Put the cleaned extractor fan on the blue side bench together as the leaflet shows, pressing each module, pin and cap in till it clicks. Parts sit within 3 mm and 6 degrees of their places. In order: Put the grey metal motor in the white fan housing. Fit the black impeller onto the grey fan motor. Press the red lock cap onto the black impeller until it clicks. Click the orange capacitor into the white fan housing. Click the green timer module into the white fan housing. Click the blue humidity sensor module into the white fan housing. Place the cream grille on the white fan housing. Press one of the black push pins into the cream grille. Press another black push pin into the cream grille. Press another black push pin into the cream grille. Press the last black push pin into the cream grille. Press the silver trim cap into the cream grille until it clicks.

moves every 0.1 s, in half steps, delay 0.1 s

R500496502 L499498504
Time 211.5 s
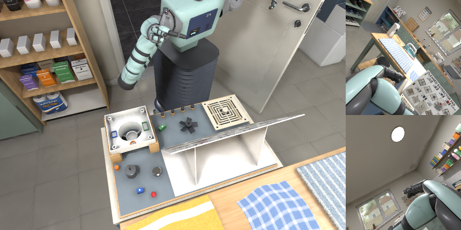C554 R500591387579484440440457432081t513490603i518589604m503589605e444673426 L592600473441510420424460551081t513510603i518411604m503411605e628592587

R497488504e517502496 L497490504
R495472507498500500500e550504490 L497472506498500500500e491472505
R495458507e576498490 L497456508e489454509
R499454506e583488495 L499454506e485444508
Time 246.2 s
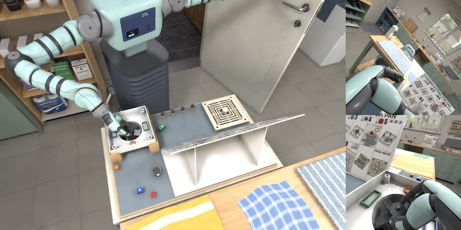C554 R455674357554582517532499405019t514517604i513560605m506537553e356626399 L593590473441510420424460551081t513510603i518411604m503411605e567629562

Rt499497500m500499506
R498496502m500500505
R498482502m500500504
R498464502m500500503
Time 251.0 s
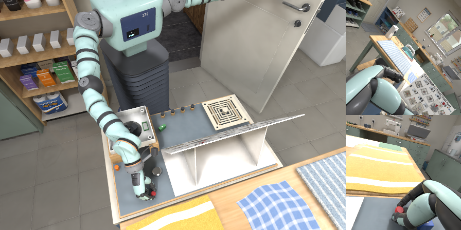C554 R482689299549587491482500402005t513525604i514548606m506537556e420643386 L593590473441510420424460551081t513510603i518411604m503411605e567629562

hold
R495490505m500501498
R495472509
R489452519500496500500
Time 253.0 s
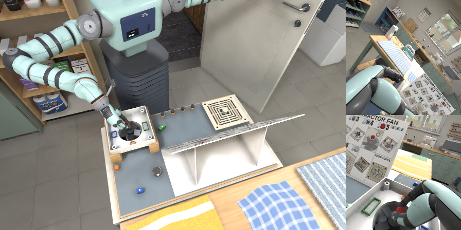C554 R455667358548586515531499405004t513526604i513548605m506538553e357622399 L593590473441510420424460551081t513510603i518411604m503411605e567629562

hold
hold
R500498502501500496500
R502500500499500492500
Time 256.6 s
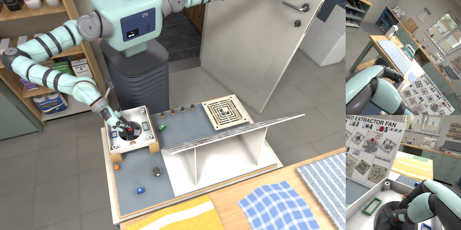C554 R455668358554583516531498405000t513532605i514542605m505537562e355623400 L593590473441510420424460551081t513510603i518411604m503411605e567629562

R498510500t500504499i500498500
Ri500499500
Rt500506498i500498499
R498498500t501516494i502488495m501500497
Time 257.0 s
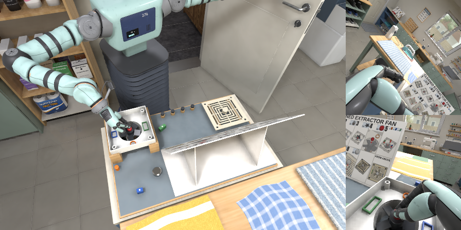C554 R455669358554583516531497405000t513532605i514541605m505537562e355623400 L593590473441510420424460551081t513510603i518411604m503411605e567629562

R498488502
hold
R498492502t502510497i499491496m500500497
Rt502509497
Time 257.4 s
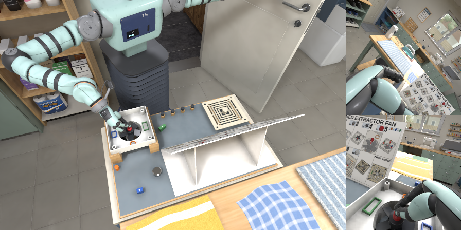C554 R455668358554583516531498405000t511536604i518541605m506537559e355622400 L593590473441510420424460551081t513510603i518411604m503411605e567629562

Rt502510496i499490495m500500497
R500494502t503513495i502488495m500500497
R500480500498498502500
R497464494498496502500m500500498
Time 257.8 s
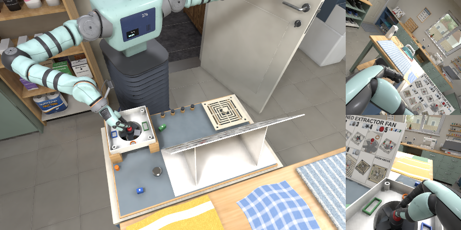C554 R455667358554583516531498405000t511535604i514542605m506537556e355622400 L593590473441510420424460551081t513510603i518411604m503411605e567629562

R493452477495486505500m500501498
R491448459493476509500t503512495
R489460446491470511500t503505498i501496498m500500501
R488476440489468511500t502491500i499510501m500499506
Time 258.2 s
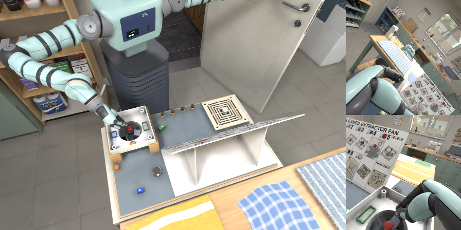C554 R454658353548586518541496409000t511535604i514541605m506538553e357619399 L593590473441510420424460551081t513510603i518411604m503411605e567629562

R486488440489466511500t502482500i498522501m500500506
R485496444488466513500t501482500i498520500m500500505
R485500448488468513500
R484504450488468513500m500500502
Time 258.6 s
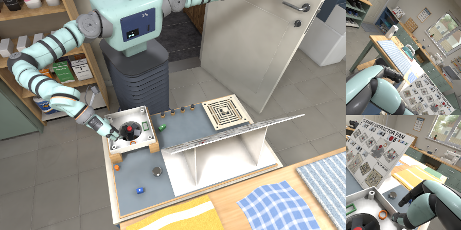C554 R451656339535591522563494423013t512522604i513558606m506537559e363625394 L593590473441510420424460551081t513510603i518411604m503411605e567629562

R484512450488468513500
R486520452488468513500m500500502
R486528452488468513500
R486538456488468513500
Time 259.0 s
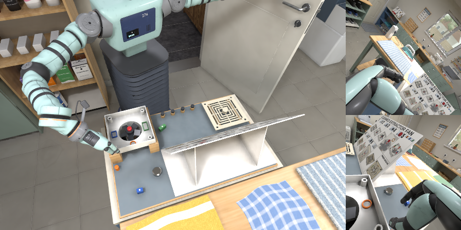C554 R448659328521595522581495441022t512516604i512563605m506537561e375630388 L593590473441510420424460551081t513510603i518411604m503411605e567629562

R487552464488470513500
R491560475489472511500
R495554489491480509500
R498538502493490505500
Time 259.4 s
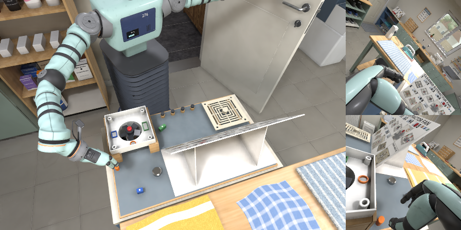C554 R445670320509598518593498462022t512515604i512563605m506537562e389635384 L593590473441510420424460551081t513510603i518411604m503411605e567629562

R498520504498496504500
hold
hold
hold
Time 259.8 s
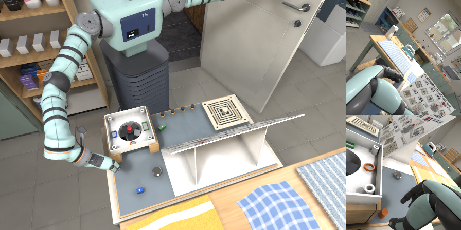C554 R445676319505598517595500467022t512515604i512563605m506537562e391637384 L593590473441510420424460551081t513510603i518411604m503411605e567629562

hold
R499508508
R500522512
R502530514498502498500
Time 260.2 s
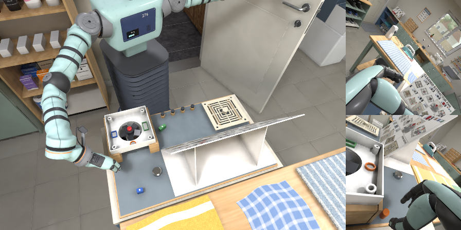C554 R445679321505599516594500467022t512515604i512563605m506537562e390638385 L593590473441510420424460551081t513510603i518411604m503411605e567629562

R502532516
R502528514e493510505
R501522510t500502500i500498500e500506502
R499512506t500505500i500495500
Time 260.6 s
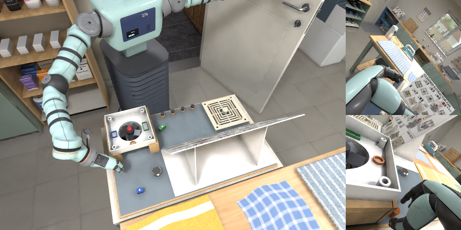C554 R446685323506599515594499466022t512516604i512563605m506537562e387641386 L593590473441510420424460551081t513510603i518411604m503411605e567629562

R499504504
Rt500504500i500495500
Rt500503500i500495500
Rt500503500i500495500
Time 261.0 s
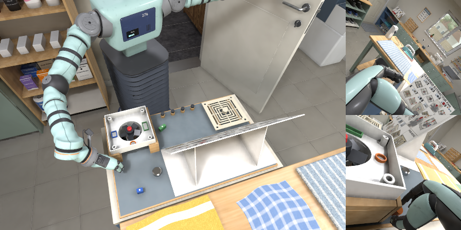C554 R446686323506599516594499467014t513520604i512558605m506537562e387642386 L593590473441510420424460551081t513510603i518411604m503411605e567629562

Rt500503500i500495500
Rt500503500i500495500
Rt500503500i501495500
Rt500503500i501495500
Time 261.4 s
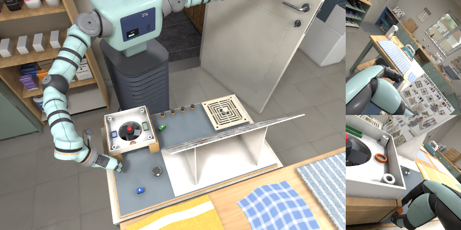C554 R446686323506599516594499466008t513524604i513551605m506537562e387642386 L593590473441510420424460551081t513510603i518411604m503411605e567629562

Rt500504500i501495500
Rt500502500i500497499
Rt501506498i501493497m500500498
R498496502t501511496i502489495m500500497
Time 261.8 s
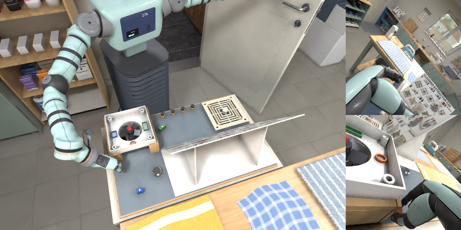C554 R446686323506599516594499467006t513524605i513550606m506537562e387642386 L593590473441510420424460551081t513510603i518411604m503411605e567629562

R500484500500498500500t501512496
R504466499500494500500i502489496m500500497
R513444496500486500500
R519430496500478500500m500500497
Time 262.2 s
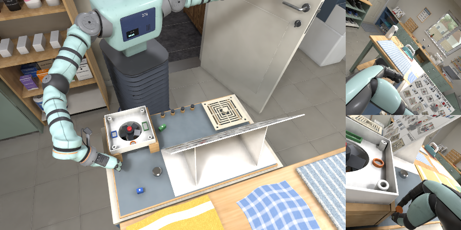C554 R447681323506599516595499470005t513525604i514549605m506537559e388640386 L593590473441510420424460551081t513510603i518411604m503411605e567629562

R528426506500472502500
R530430516500470502500
R530438530500470500500m500500498
R529448542500468500500
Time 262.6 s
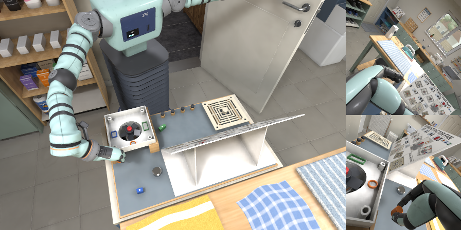C554 R453667324502599517600500490005t513526604i514549605m506537556e399632383 L593590473441510420424460551081t513510603i518411604m503411605e567629562

R529462554502468500500
R526480564502468500500t502511497m500500498
R522506565502472500500
R515528558502476500500
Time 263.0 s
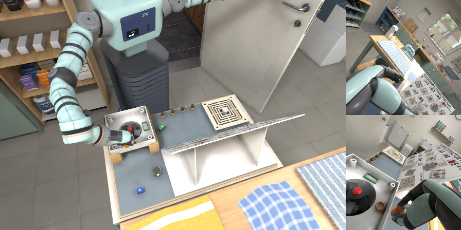C554 R460661338497599517599500517005t513525604i514549605m506537554e399632383 L593590473441510420424460551081t513510603i518411604m503411605e567629562

R507534537502484500500
R502530516
R499516506
R498504504
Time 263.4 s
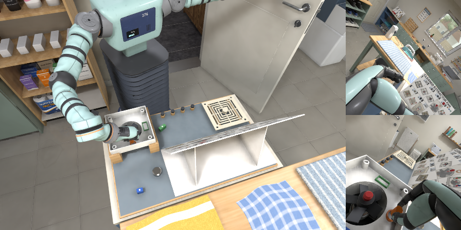C554 R461667342495598517597501524005t513525604i514549605m506537553e397635383 L593590473441510420424460551081t513510603i518411604m503411605e567629562

hold
hold
R500500502498500498500
R502504502
R500508502
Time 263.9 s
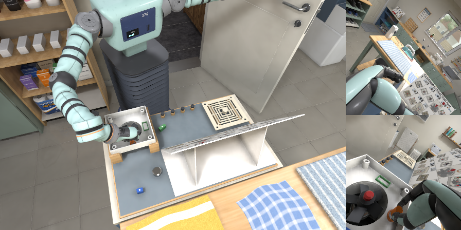C554 R461668343496599517597500523005t513525604i514549605m506537553e397636384 L593590473441510420424460551081t513510603i518411604m503411605e567629562

R498512502
R498514502
R498512502
R498510502
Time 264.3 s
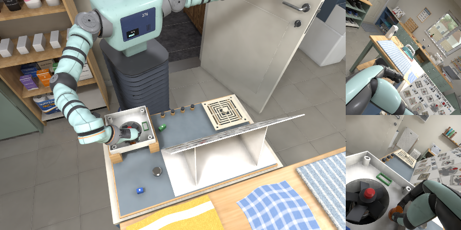C554 R462671343496599516597500523005t513525604i514549605m506537553e397638384 L593590473441510420424460551081t513510603i518411604m503411605e567629562

R498512502
R498510502
hold
R498500500
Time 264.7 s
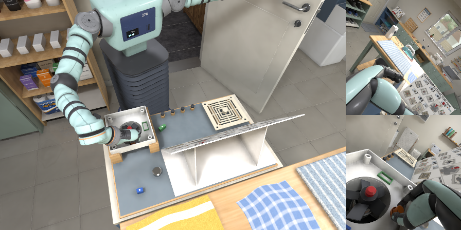C554 R462672343497599516597500523005t514525604i514548605m506537553e397639384 L593590473441510420424460551081t513510603i518411604m503411605e567629562

R498492502
R498492502
Rt501510497i500492497m500501499
Rt501507499i500496499
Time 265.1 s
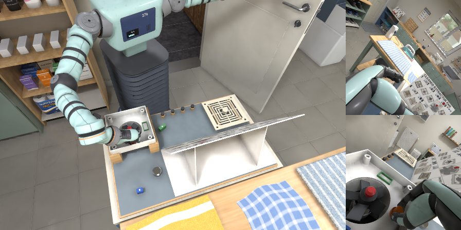C554 R462672342496599517597500523005t514525604i514548605m506537553e397638384 L593590473441510420424460551081t513510603i518411604m503411605e567629562

Rt501505499i500497499m500500501
hold
R498494502t500502499i500498499m500500501
R498492502t500499500i500499500m500500499
Ri500501500
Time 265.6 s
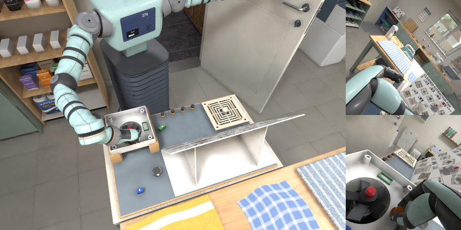C554 R461671343496599516597500523007t514525604i513550605m506538554e397638384 L593590473441510420424460551081t513510603i518411604m503411605e567629562

Rt500498500i500501500
Rt500498500i500502500
Rt500496500i500503500
Rt500498500i500503500m500500501
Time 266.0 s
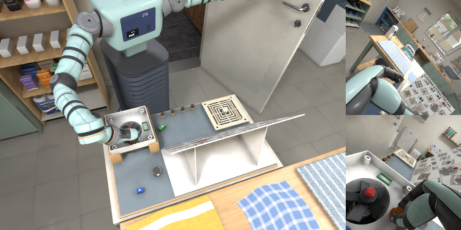C554 R461671343496599516597500523010t514522604i513551605m506538553e397638384 L593590473441510420424460551081t513510603i518411604m503411605e567629562

Ri500505500m500499504
R498496502t499501500
R498482502t499500500m500499506
R501466504498498500500t499499500i499503500m499500505
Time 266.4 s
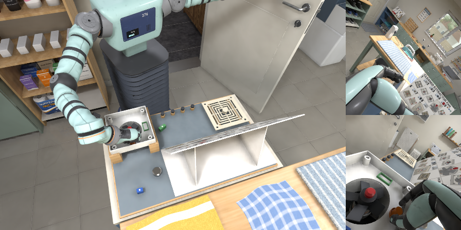C554 R461670343496599516597500523013t513521604i513556605m506536556e397638384 L593590473441510420424460551081t513510603i518411604m503411605e567629562

R518450516496490498500t500493500i500508500m499500505
R537444529496482498500t500492500i500509500m500500502
R553452543494476497500t500493500i500507500m500500502
R566468553493472495500
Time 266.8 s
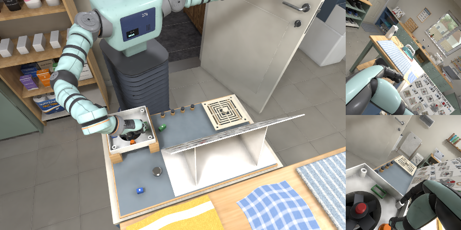C554 R469659348496599512594499535024t513514604i513565605m505536561e401633383 L593590473441510420424460551081t513510603i518411604m503411605e567629562

R569486557491468495500e544496500
R563502559491468495500
R557522558493468495500
R549542555493468493500
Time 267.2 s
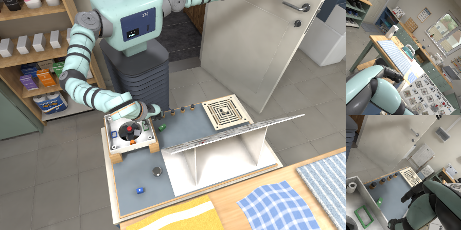C554 R484660360497600505582499557026t513513604i513566605m505536562e410634383 L593590473441510420424460551081t513510603i518411604m503411605e567629562

R534558547493472495500
R516566534495478495500
R503556523497486496500
R496538512498494498500
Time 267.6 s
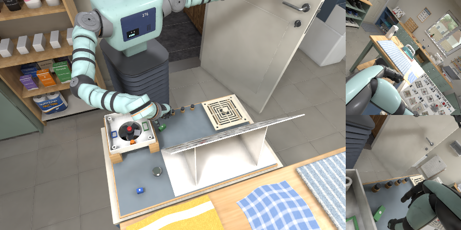C554 R489672367500600501572500569026t513513604i513566605m505536562e413641385 L594590473441510420424460551081t513510603i518411604m503411605e567629562

R495516505
hold
hold
hold
hold
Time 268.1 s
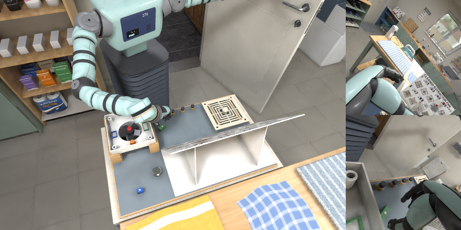C554 R489676368500600500571500570026t513513604i513566605m505536562e413645386 L593590473441510420424460551081t513510603i518411604m503411605e567629562

R496498499
hold
R496496499
R496496499
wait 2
R496510503
R493522505
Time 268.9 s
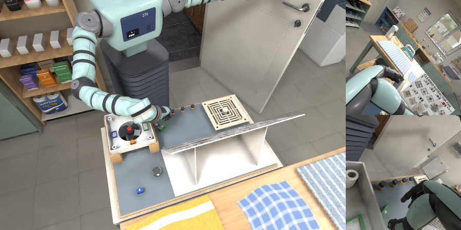C554 R489676368500600500571500570026t513513604i513566605m505536562e413645386 L593590473441510420424460551081t513510603i518411604m503411605e567629562

R493530505
R493534505500502502500
R493530505
R493522505t500504500i500497500
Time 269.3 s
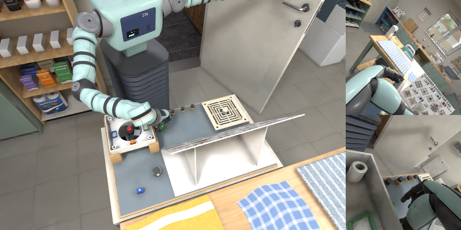C554 R488684369499600500572500570026t513513604i513566605m505536562e411650387 L593590473441510420424460551081t513510603i518411604m503411605e567629562

R496512503t500506500i500495500
Ri500495500
Rt500505500i500495500
Rt500499500i500499500
